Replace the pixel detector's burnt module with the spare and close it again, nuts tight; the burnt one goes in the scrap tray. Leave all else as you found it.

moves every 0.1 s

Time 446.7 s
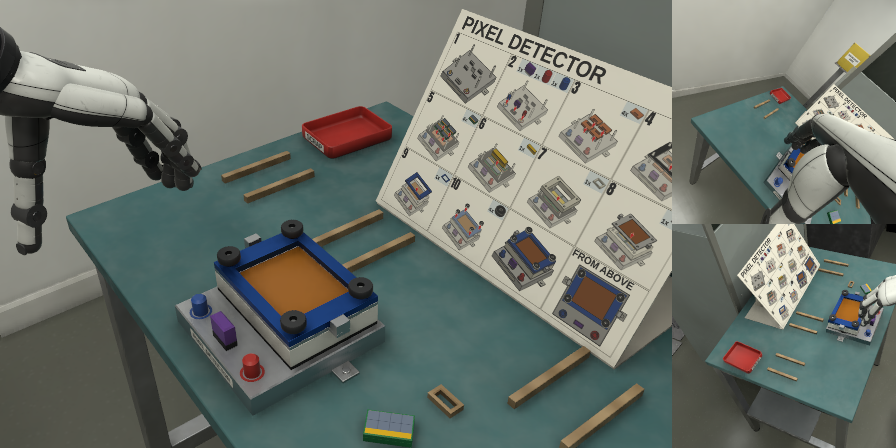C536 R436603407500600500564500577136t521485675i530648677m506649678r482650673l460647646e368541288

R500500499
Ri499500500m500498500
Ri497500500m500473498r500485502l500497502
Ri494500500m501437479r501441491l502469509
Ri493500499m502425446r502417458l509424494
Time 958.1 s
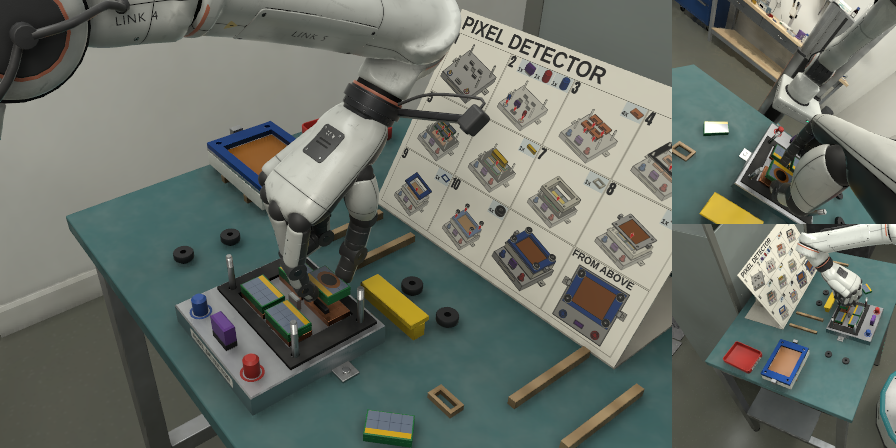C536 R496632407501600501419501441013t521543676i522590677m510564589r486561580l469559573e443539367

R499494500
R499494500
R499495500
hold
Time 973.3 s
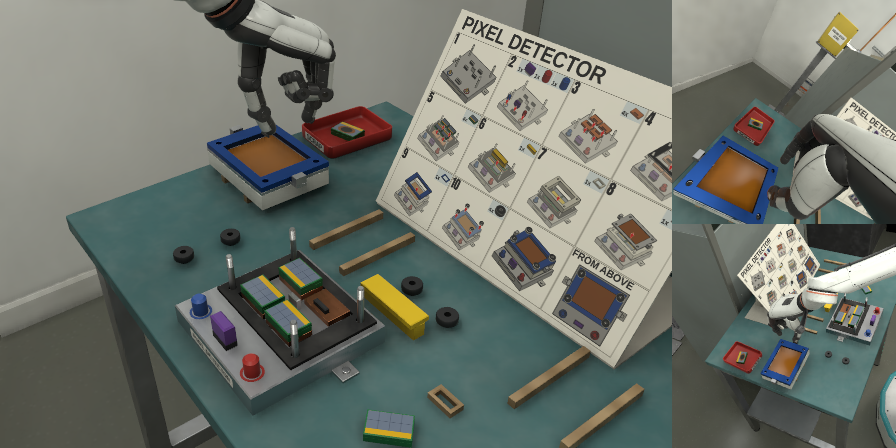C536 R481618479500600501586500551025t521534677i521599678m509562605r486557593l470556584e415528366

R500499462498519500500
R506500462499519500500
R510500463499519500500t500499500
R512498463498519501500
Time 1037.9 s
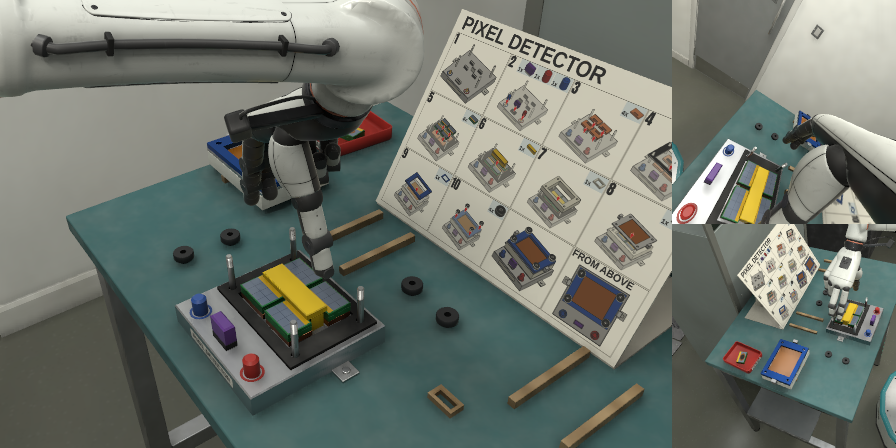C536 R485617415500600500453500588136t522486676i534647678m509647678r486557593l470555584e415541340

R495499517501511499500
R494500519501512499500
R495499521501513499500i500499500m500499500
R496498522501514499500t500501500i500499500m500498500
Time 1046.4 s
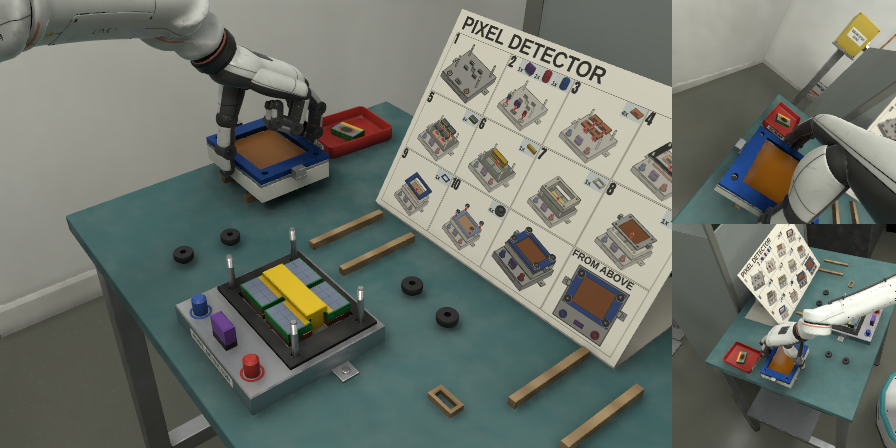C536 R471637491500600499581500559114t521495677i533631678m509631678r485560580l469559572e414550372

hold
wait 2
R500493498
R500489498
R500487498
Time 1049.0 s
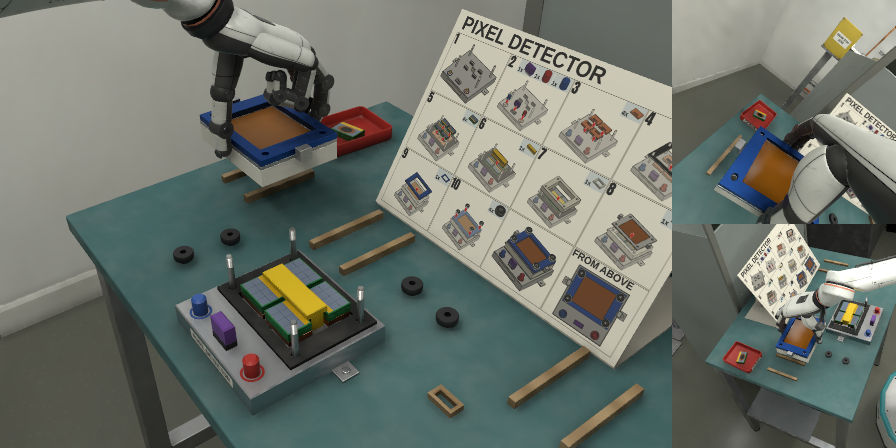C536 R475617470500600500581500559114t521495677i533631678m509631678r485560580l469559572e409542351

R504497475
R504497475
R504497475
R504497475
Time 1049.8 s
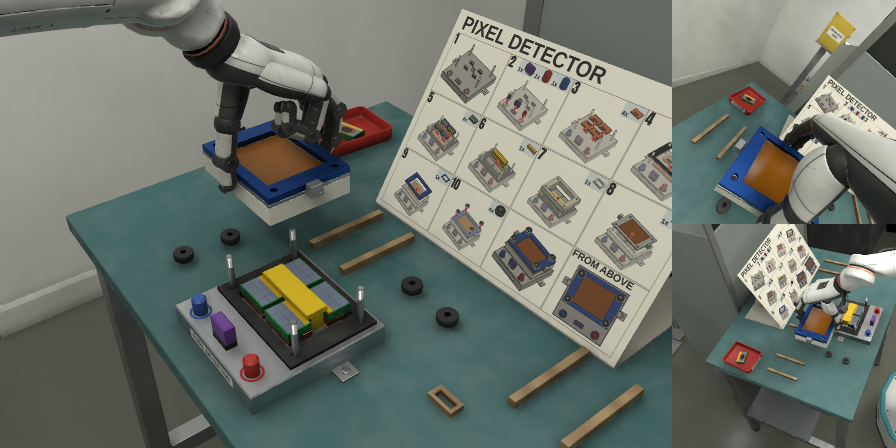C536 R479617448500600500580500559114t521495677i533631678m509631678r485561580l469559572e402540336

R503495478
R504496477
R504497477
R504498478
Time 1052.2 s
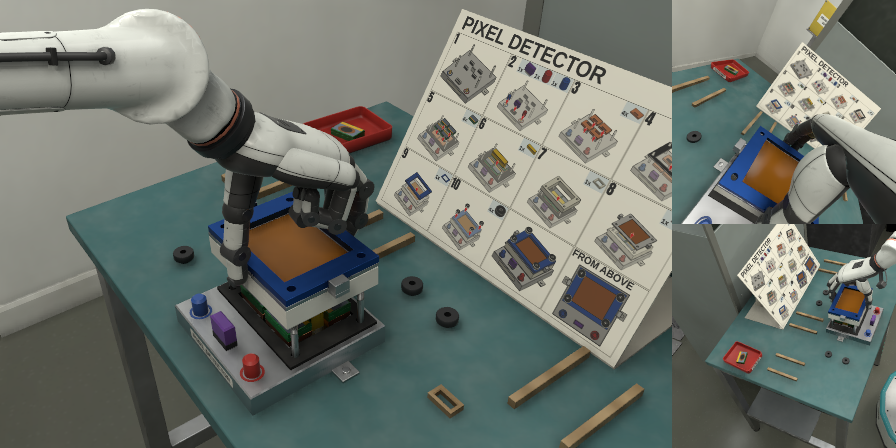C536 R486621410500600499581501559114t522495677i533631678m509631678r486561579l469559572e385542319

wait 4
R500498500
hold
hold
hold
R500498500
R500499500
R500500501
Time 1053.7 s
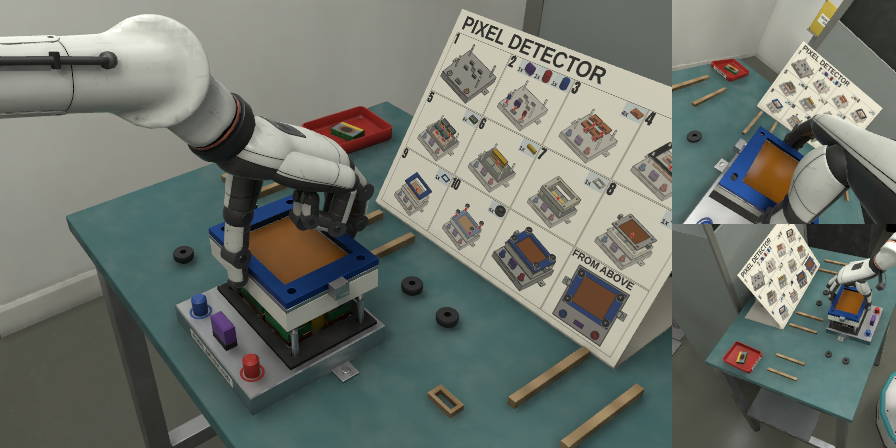C536 R486622410500600499581501559114t522495677i533631678m509631678r486561579l469559572e385542319

R500500500
R500500500
hold
R500500499
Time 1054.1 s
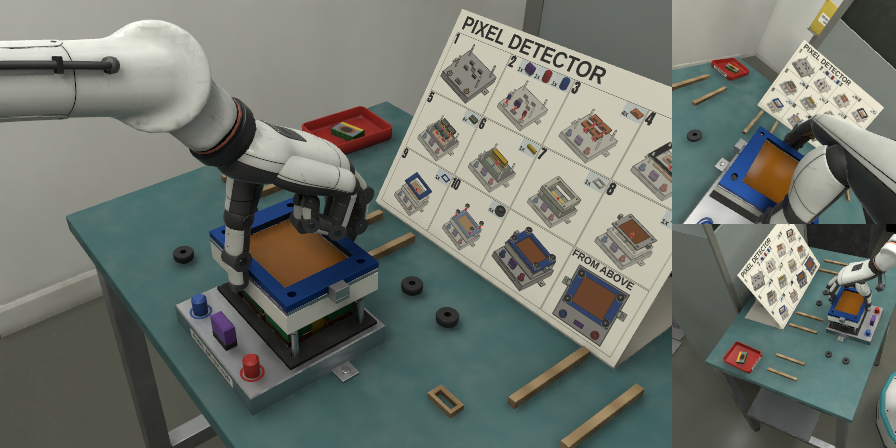C536 R486623410500600499581501559114t522495677i533631678m509631678r486561579l469559572e386542320

hold
R500500499
R501499499
R501500499
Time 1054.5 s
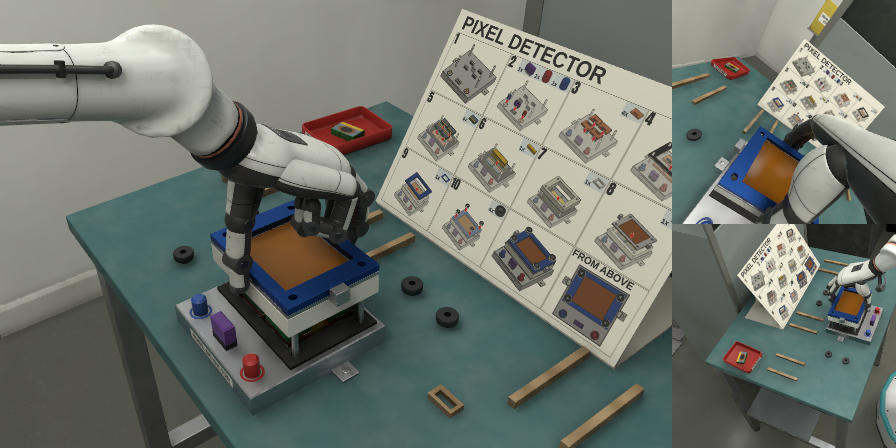C536 R487624410500600499581501559114t522495677i533631678m509631678r486561579l469559572e386542320

R500500499
R499500499
R499499500
R499500500
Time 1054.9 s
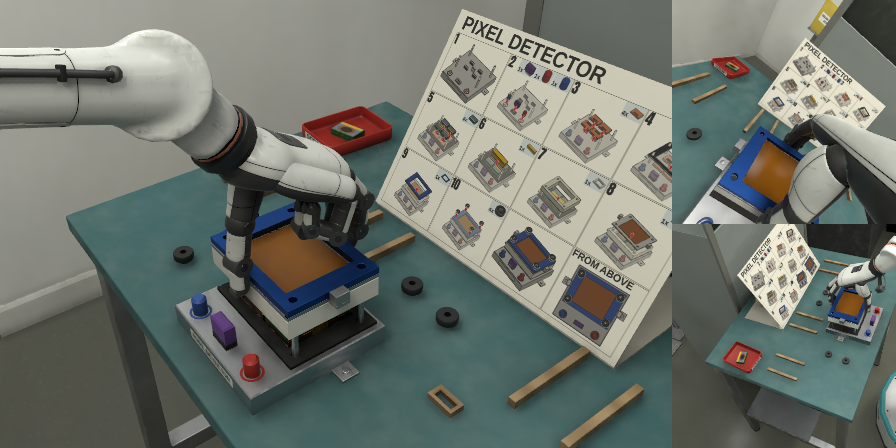C536 R487625410500600499581501559114t522495677i533631678m509631678r486561579l469559572e386542320

hold
R500500499
hold
hold
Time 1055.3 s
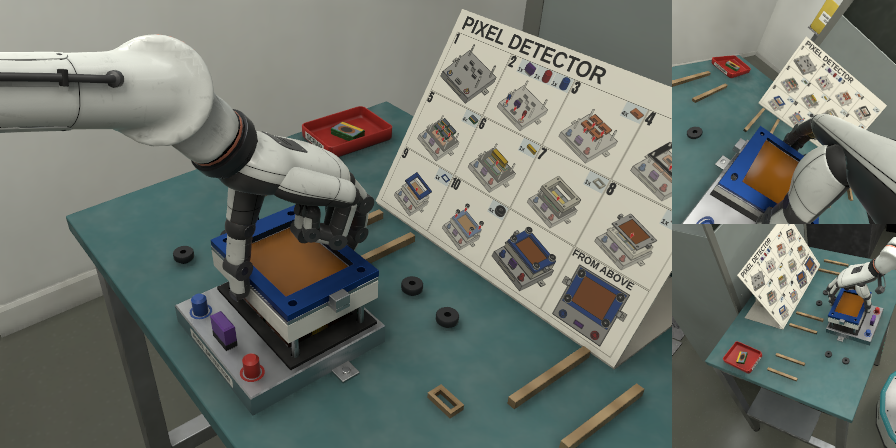C536 R486626410499600499581501559114t522495677i533631678m509631678r486561579l469559572e386542320

hold
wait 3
R499499499
R499500499
R499501499
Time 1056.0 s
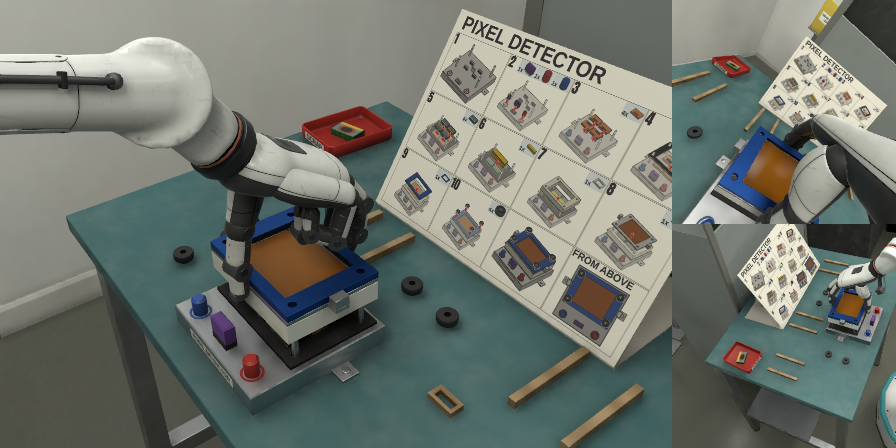C536 R486626410500600499581501559114t522495677i533631678m509631678r486561579l469559572e386542320

R500502500
R500502500
R500501500
hold
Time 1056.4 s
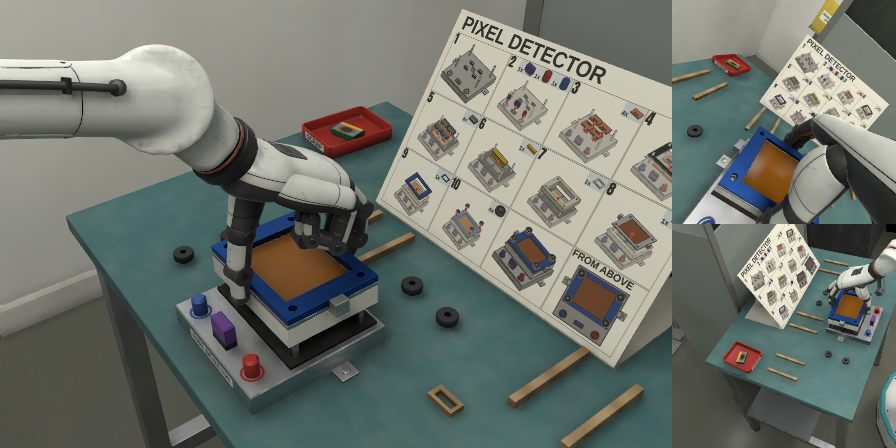C536 R486628410500600499581501559114t522495677i533631678m509631678r486561579l469559572e386542320

R500499499
R500500499
R500501500
R500500500
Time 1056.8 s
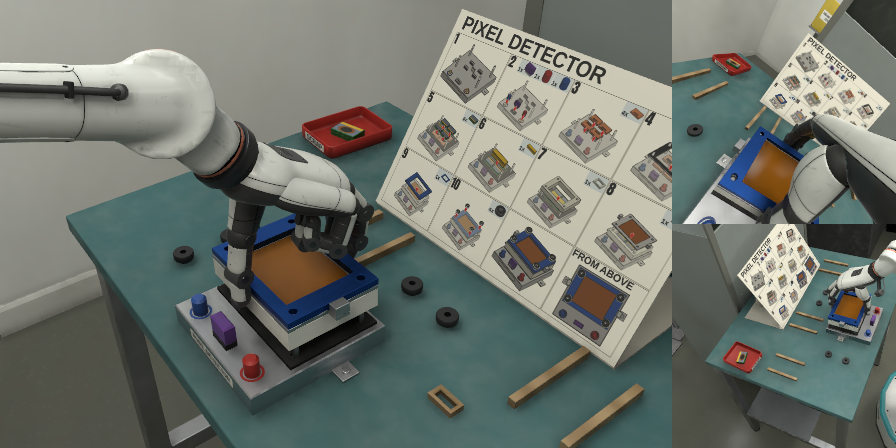C536 R486629410499600499581501559114t522495677i533631678m509631678r486561579l469559572e387542321

R500499499
R500499499
R500499500
R500500500
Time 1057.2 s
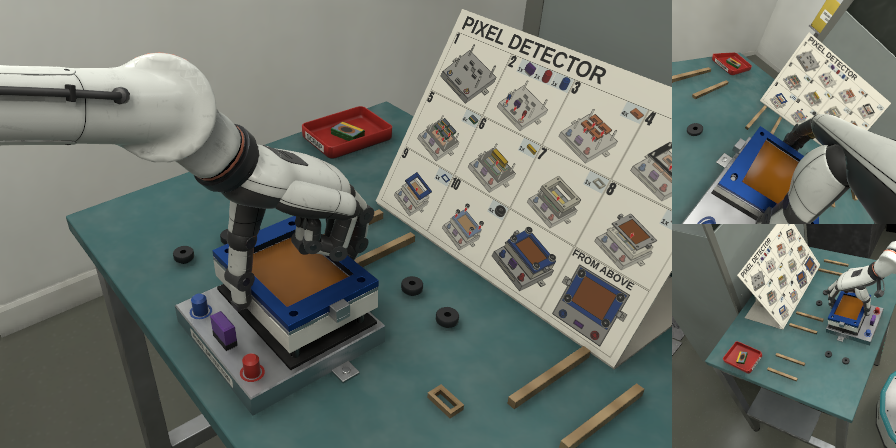C536 R487630410500600499581501559114t522495677i533631678m509631678r486561579l469559572e387541321

R500500500
R500500500
R500500500
hold
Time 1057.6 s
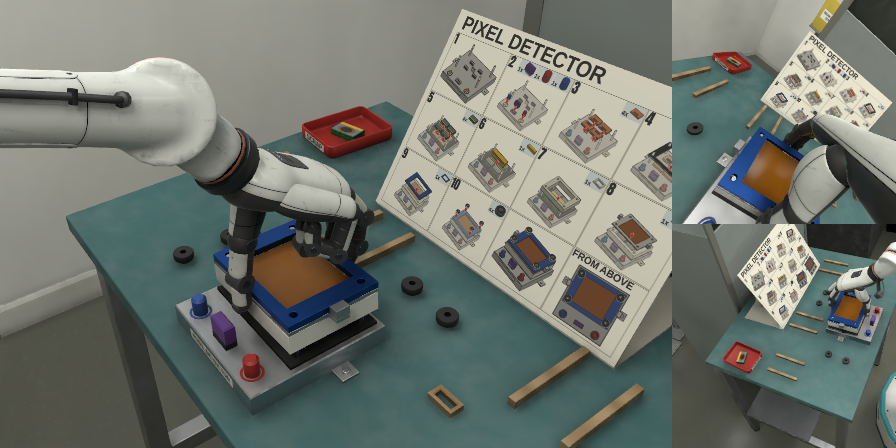C536 R487631410500600499581501559114t522495677i533631678m509631678r486561579l469559572e387541321

R500500499
hold
R500500499
R500499500
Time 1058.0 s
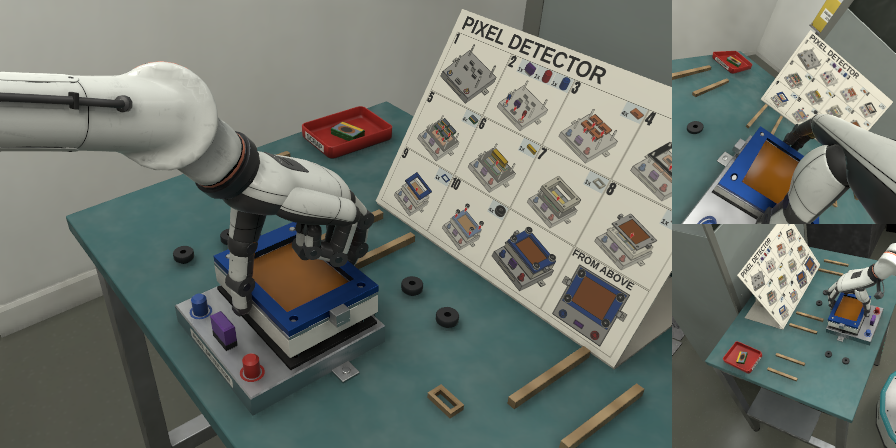C536 R487632410500600499581501559114t522495677i533631678m509631678r486561579l469559572e387541321

R500499500t499522502i500488501m499488500
hold
hold
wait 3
R499499500
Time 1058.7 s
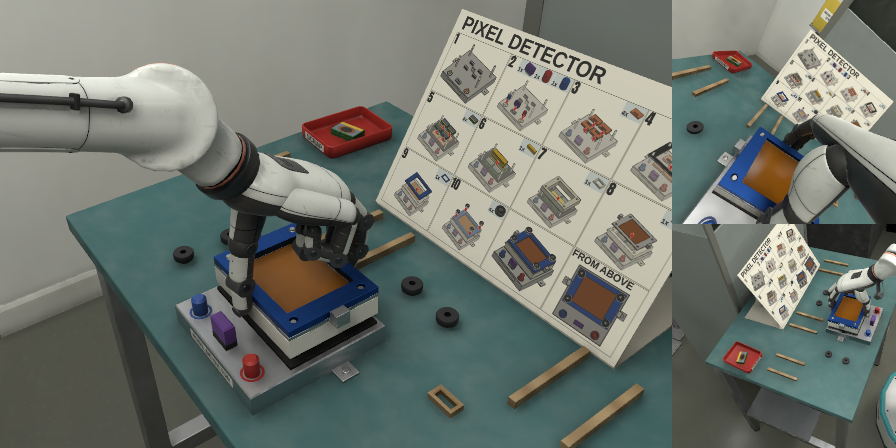C536 R487632410500600499581501559114t521495677i534630678m509630678r486561579l469559572e387541321

R499500499
R500500499
R500501499
R500501499
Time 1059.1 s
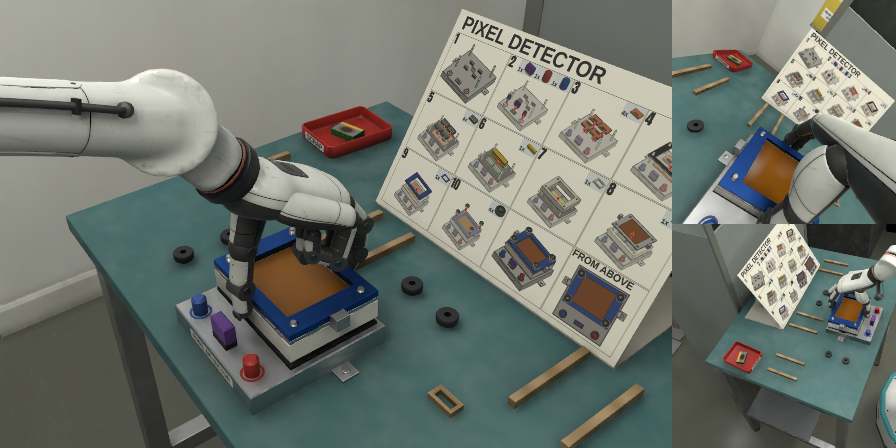C536 R486634410500600499581501559114t521495677i534630678m509631678r486561579l469559572e388541321

R499501499
hold
R499499500
hold
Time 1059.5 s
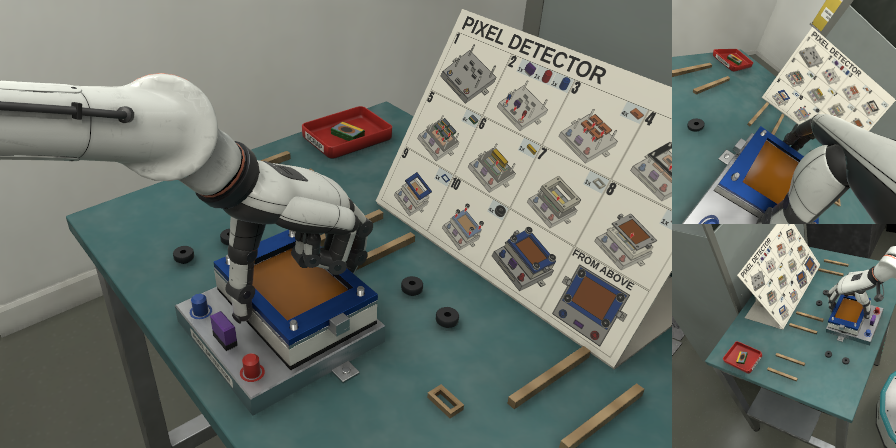C536 R486635410500600500581501559114t521495677i534631678m509631678r486561579l469559572e388541321

R500499500
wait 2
R500499499
hold
R500500500
R500501500
R499501500
R500498500
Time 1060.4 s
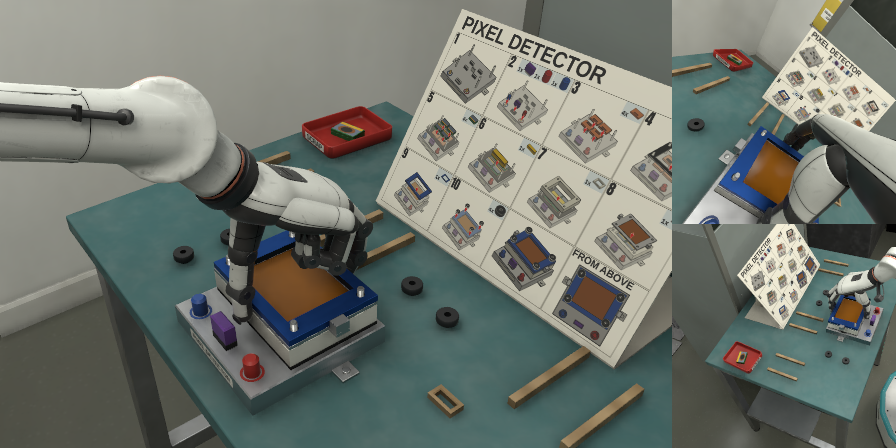C536 R486635410500600500581500559114t521495677i534630678m509631678r486561579l469559572e388541321

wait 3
Rt501522502
hold
R499498499
R499499499
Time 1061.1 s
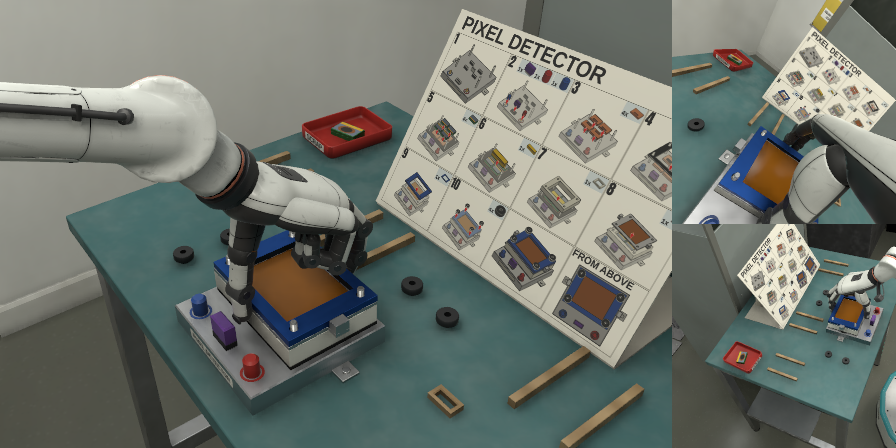C536 R486635410500600500581500559114t521495677i534630678m509631678r486561579l469559572e388541321

hold
hold
hold
hold
R500498500500500500500
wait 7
R500500499t501515502i499492501m500492500
Rt500504501i500498500m500498500
Rt500499500i500501500m500501500
Rt500499500i500501500m500501500
Rt500499500i500502500m500502500
Rt500498500i500502500m500502500
Rt500495500i500507500m500507500r500499502l500499502
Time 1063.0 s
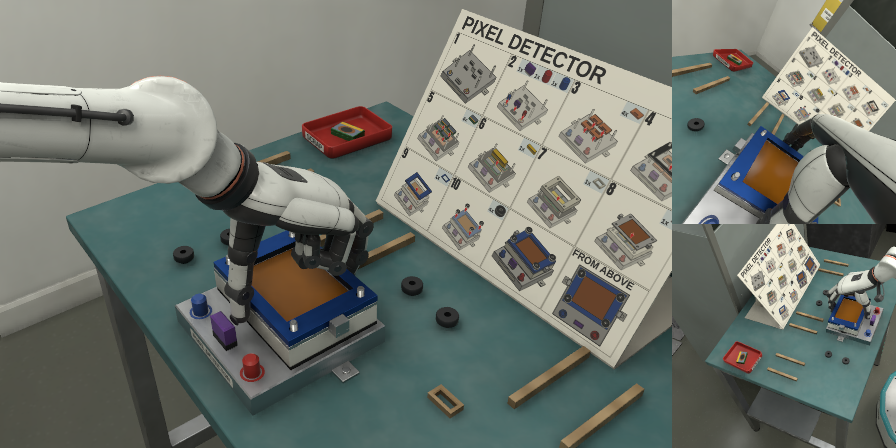C536 R486635410500600500581500559120t521492677i534633678m509633678r486561579l469559572e388541321

R500499500t500497500i500508500m500509500r500498506l500498505
Rt500500501r500498504
Rt500503501i500502500r500498508l501498507
Rr500499507l501500505
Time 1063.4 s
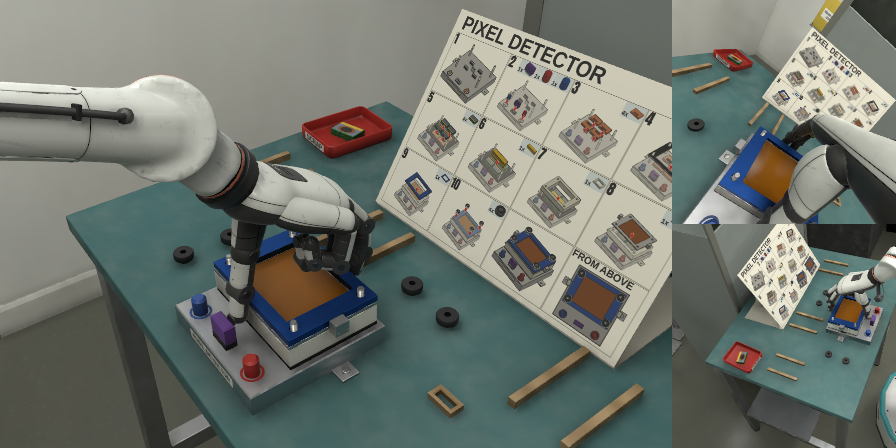C536 R486635410500600500581500559131t521489677i534641678m509642678r486559585l469557577e388541321

Rr500499506l500500504
Rt500502500r500500503l500500502
Rr500500503l500500502
Rr500500502l501500502
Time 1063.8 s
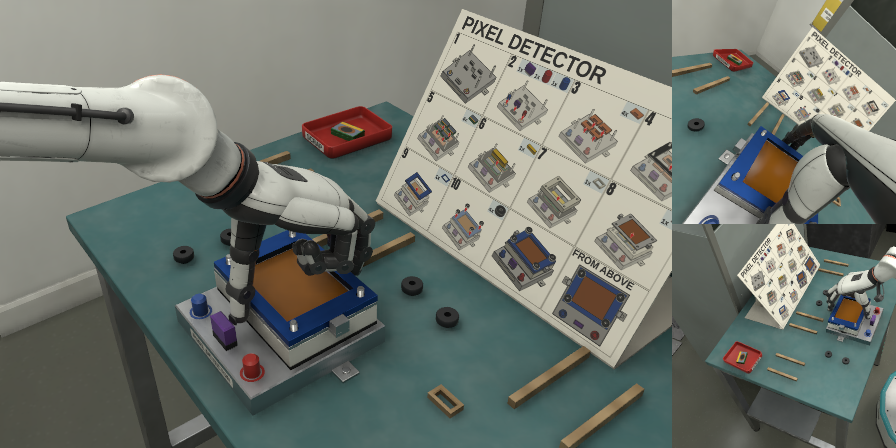C536 R486635410500600500581500559129t521491677i534642678m509642678r486557593l469556583e388541321

Rl501499501
R499499500l501499501
R499498499
R499497499
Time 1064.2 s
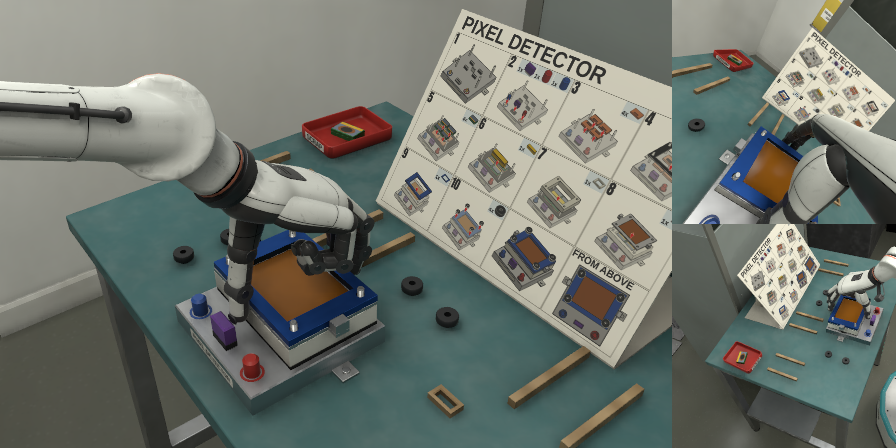C536 R486634410500600500581500559129t521491677i534642678m509642678r486557594l470556584e387541321

R500496500
R501495500
R501494499
R500494499
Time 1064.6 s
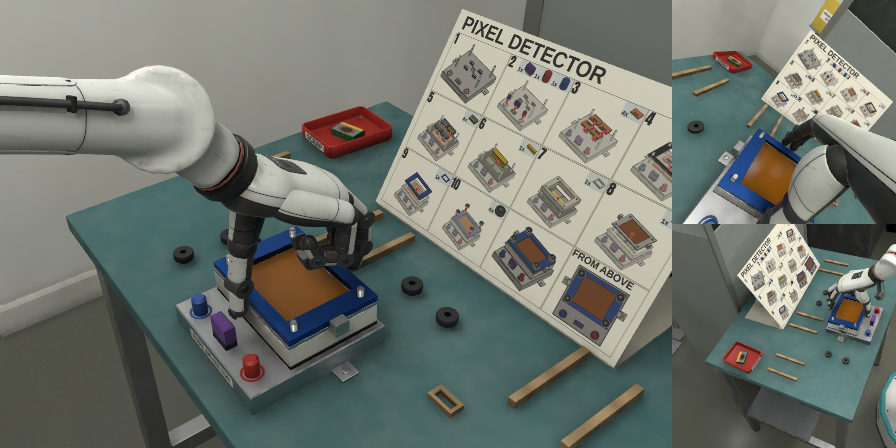C536 R486632410500600500581500559129t521491677i534642678m509642678r486557594l470556584e387541321

R500494499
R500494499
R500493500
R500494500
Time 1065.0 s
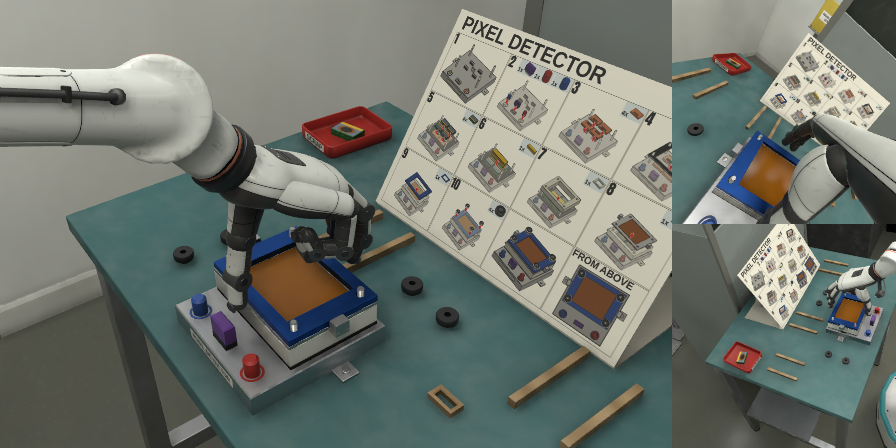C536 R486629410500600500581500559129t521491677i534642678m509642678r486557594l470556584e386542320

R500494500
R501495499
R501496499
hold
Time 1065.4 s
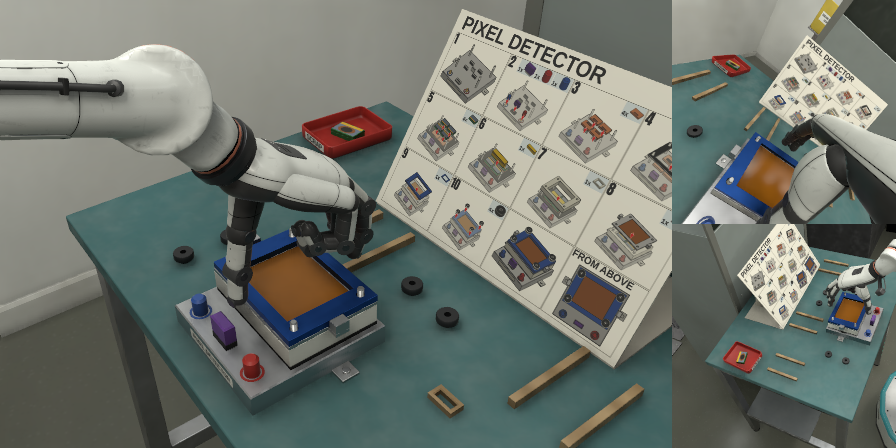C536 R486628410500600500581500559129t521491677i534642678m509642678r486557594l470556584e386542320

hold
hold
R500490499
R500480499
R500475499
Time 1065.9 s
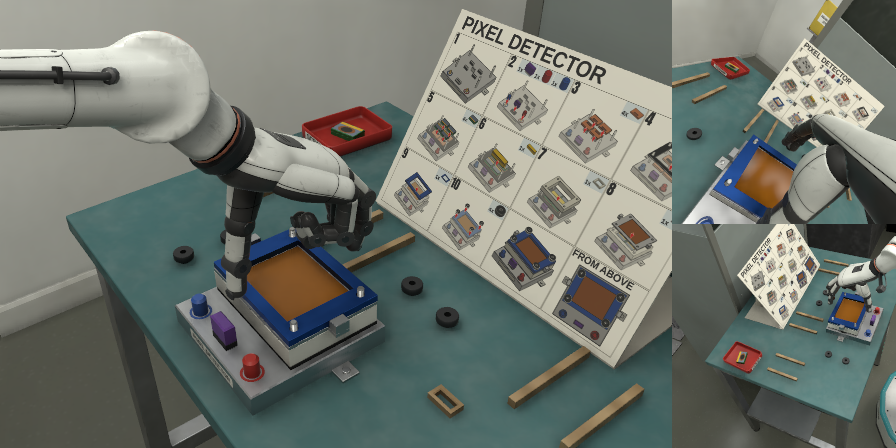C536 R486623410500600500581500559129t521491677i534642678m509642678r486557594l470556584e385542319

R499477500
R499486500
hold
hold
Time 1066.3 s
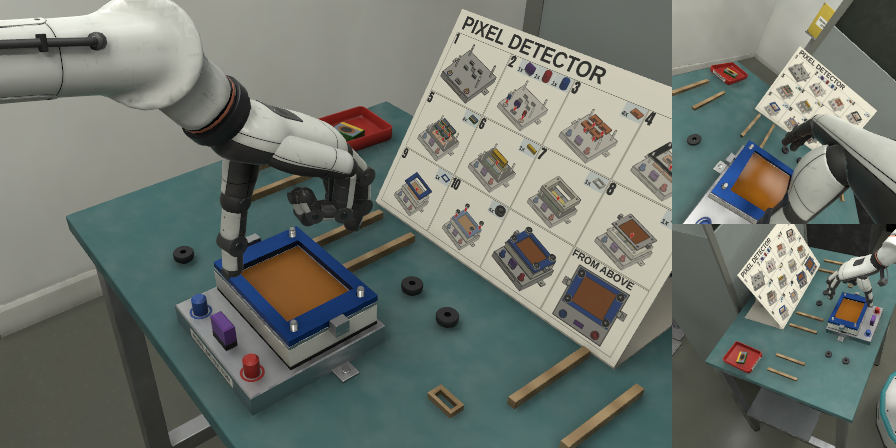C536 R486617410500600500581500559129t521491677i534642678m509642678r486557594l470556584e384542319

hold
R500499500
Rt500499500i499501500m500498499
Rt500498500i496502500m499476496
Rt500496499i492504499m498441477
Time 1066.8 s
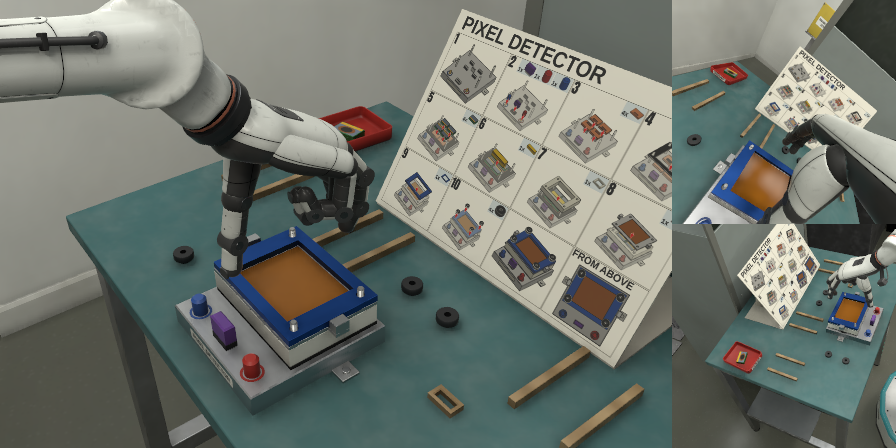C536 R486617410500600500581500559127t521490677i532643678m509633677r486557594l470556584e384542319

Rt500495499i490505498m499430445
Rt500495498m501454438
Rt501497499m501483457
Ri499501500m501497483
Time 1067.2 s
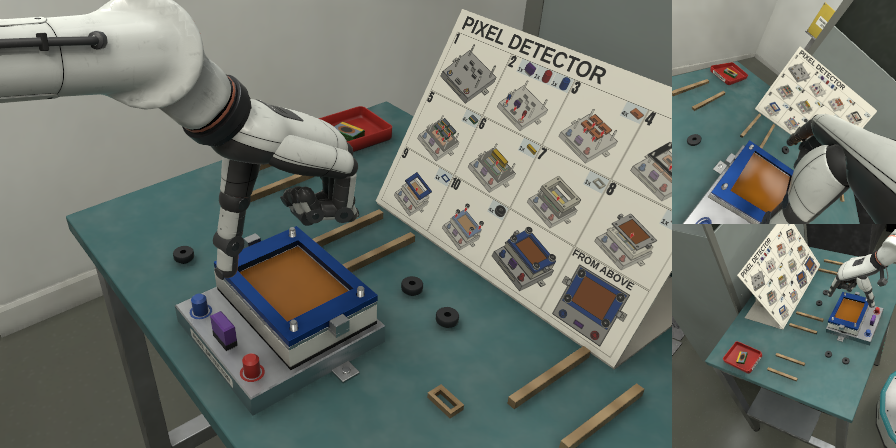C536 R486617410500600500581500559099t521484675i522648676m508562608r486557594l470556584e385542319

hold
hold
hold
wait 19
R498500502500498500500t499505502i499497501
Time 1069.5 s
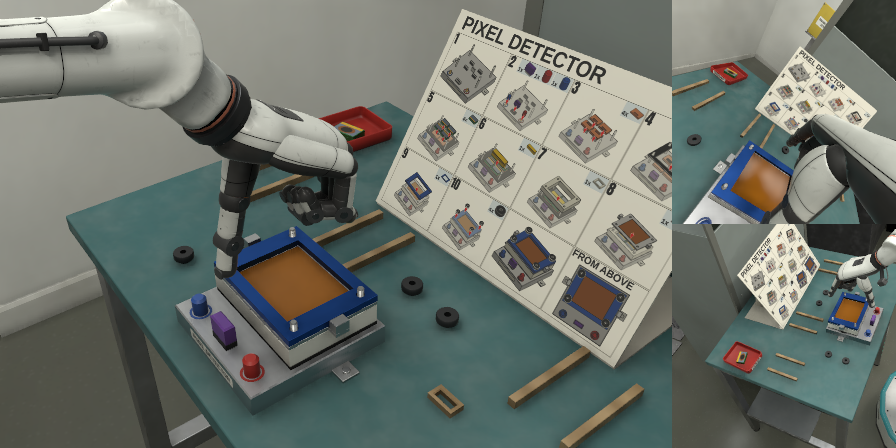C536 R486617410500600500580500559098t522484675i522646677m509562606r486557594l470556584e384542319

R495500505500495500500t499509502
R492500507500493500500t500509501i500495501
R491500507500492500500i500494500
R489501507500490501500t501508500i500491499
